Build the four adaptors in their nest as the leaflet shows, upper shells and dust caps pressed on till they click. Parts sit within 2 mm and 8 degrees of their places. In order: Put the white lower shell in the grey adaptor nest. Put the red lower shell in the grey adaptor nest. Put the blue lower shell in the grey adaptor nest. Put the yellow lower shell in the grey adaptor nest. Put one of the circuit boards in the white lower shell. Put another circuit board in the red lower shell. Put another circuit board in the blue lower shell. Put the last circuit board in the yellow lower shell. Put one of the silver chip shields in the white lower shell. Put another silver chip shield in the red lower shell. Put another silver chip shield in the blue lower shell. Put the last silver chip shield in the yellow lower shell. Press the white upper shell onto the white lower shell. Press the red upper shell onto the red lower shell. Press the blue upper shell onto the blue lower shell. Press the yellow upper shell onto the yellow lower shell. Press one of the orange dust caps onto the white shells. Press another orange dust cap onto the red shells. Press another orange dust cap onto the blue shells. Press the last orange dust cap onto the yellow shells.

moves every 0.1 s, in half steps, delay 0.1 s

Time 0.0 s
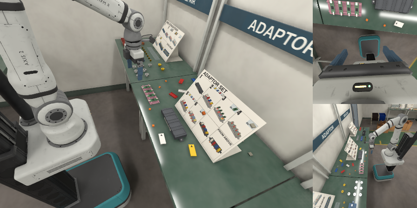C545 R477601398499600500551500414110e412504343

hold
B503500500
B510500500
B519500500
B527500500
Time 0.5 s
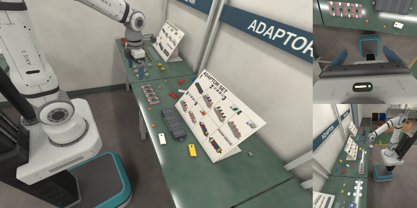C545 R479601399500600500551500414110e414504344

B535500500
B542500500
B547500500
B550500500
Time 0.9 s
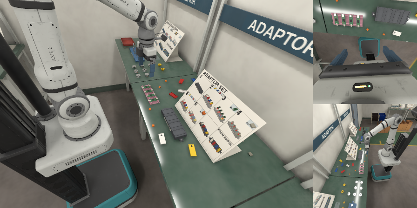C545 R493601407499600500551500414110e426504351

B550500500
B548500500
B544500500
B539500500
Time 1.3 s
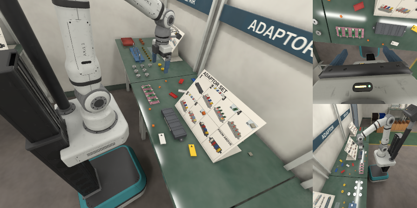C545 R511601418499600500551500414110e444504362

B532500500
B522500500
B512500500
hold
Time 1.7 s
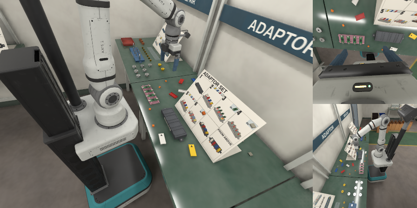C545 R521601424499600500551500414110e455504369

hold
hold
R501486502500498500500
R504474507500490500460
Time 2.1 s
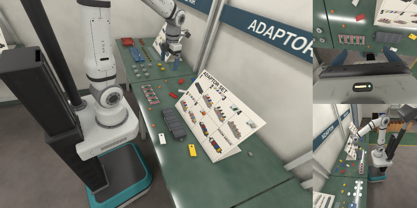C545 R521601424499600500551500414110e457504369

R512482521500468500460
R523502538500444500460
R537530552500420500460
R544548560500404500460
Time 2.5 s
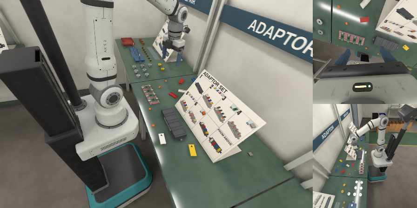C545 R525599429499600499574500432087e459504372

R548560559500398500464
R554568557500396500500
R556578553502396499500
R558586548502396499500
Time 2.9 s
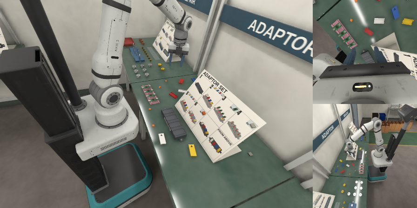C545 R536612442499600499600501501051e473508385

R559594544502396499500
R561602540502398499500
R562608535502404499500
R561610530502412499500
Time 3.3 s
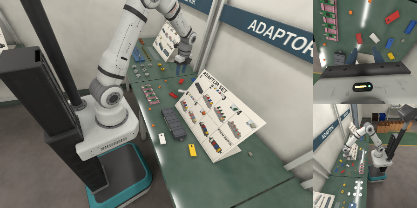C545 R548633451500600499573501568046e489518399

R556610524502424499500
R548610518502436499500
R533600512502456499500
R521584506500472497500
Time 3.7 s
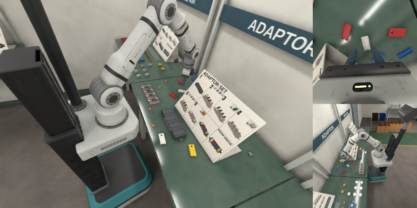C545 R559656457500600500529500596046e505533410

R510560502500486497500
R503540497
R500520497
R499510498
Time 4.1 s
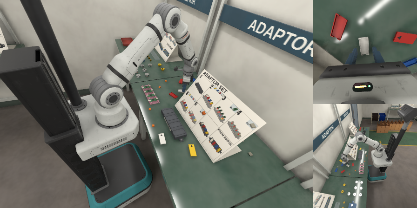C545 R561668457501600500520500598046e511541415

hold
hold
R500500500
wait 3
R496506498
R494514499501500502495
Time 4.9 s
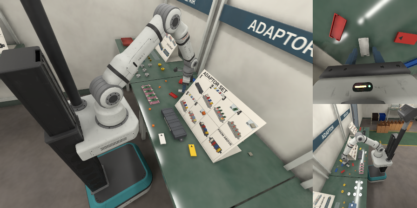C545 R561669457501600500520500598046e511542415

R496516498
R499512498
hold
R500502500
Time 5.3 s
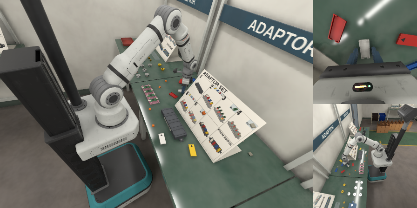C545 R560672457500600500520500598041e512543416

R500500500498500501496
R500500500
hold
hold
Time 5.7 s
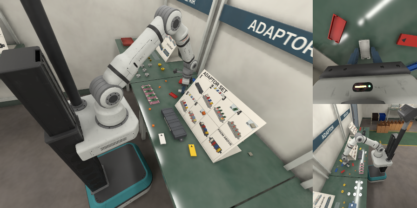C545 R560672457500600500520500598037e512544416

R500500500502500499463
hold
hold
hold
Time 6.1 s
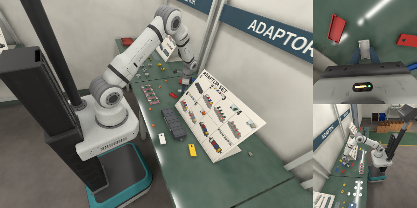C545 R560672457500600500520500598029e512544416

hold
hold
R497484500
R489468499500506500500
R462454492500526500500
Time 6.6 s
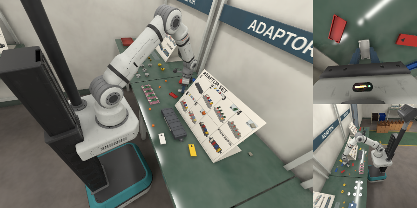C545 R560670457500600500521500598029e512543416

R436450485498550501500
R410450472500572503500
R397458460501590504500
R399466449501600504500
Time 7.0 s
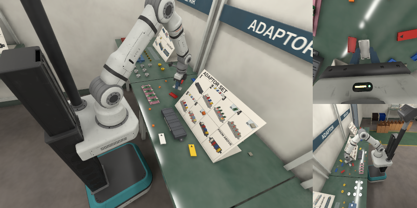C545 R545660453500600501558500581029e502532412

R409474442499602506500
R426482434499602506500
R441486427499604506500
R457490419498604507500
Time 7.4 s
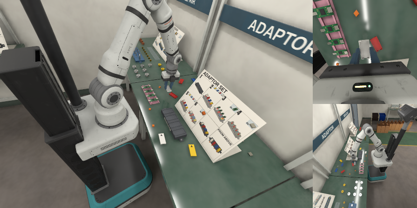C545 R527655440498600502598502520029e491520403

R469494412498604507500
R487500402498604507500
R501504396497602505500
R512510395495594507500
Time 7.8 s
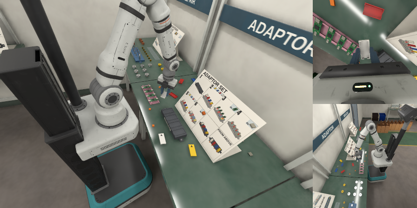C545 R522654420495600504585506447029e487515392

R520514401497584505500
R523520417497568505500
R522524435498550504500
R517526460497530503500
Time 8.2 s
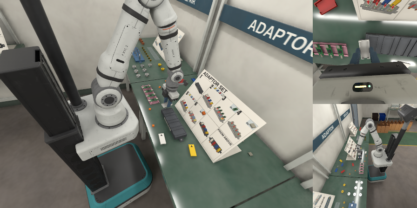C545 R525658401494600506542508410029e491514383

R509524480497514500500
R503518495
R500510500500502500500
R500504500
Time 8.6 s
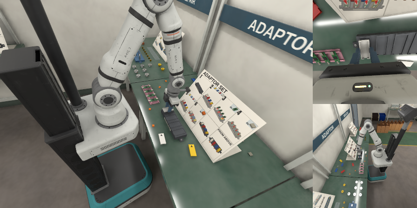C545 R527662397494600505533507406029e498517382

hold
hold
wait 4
R500506500
R500512500500498500500
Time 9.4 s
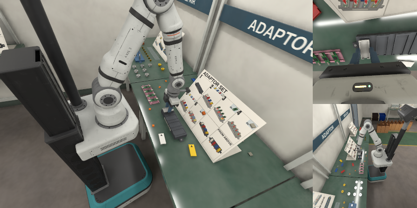C545 R527663397494600505532507406029e498517382

R500512500
R502506499
R503502497
R504502499499500498500
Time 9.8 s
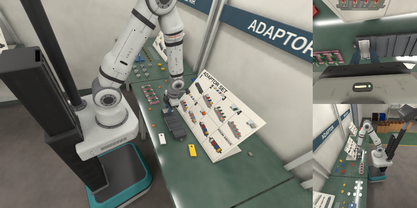C545 R527665397494600505533507406029e500518383

R502502499496500495500
R502502499494500492500
R502502499494500492500
R500504500495500494500
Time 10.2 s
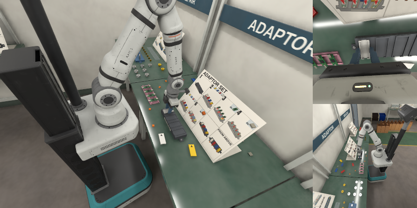C545 R528665396497600502533503406029e500518383

R500504500496500495500
R498502501499500498515
R498500501500500500508
hold
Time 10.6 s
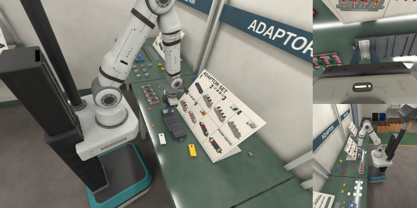C545 R527665397500600500533500406031e499519385

hold
hold
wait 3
R500486500500498500500
R498470507500490500509
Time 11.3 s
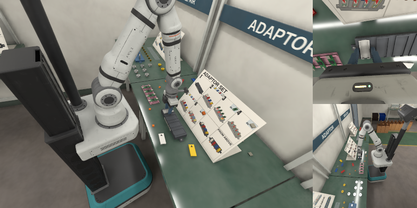C545 R527666397500600500533500406037e499519385

R496460529500466500500
R494460556500440500500
R496470578498418501500
R500480588500402500500
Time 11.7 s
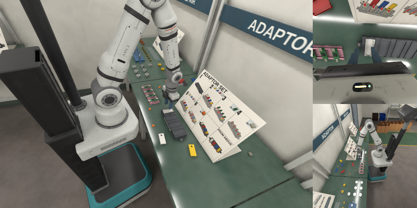C545 R527658403500600500554500416037e492515385

R508492592500396500500
R515500591500396500500
R521508589500396500500
R527514587501396502500
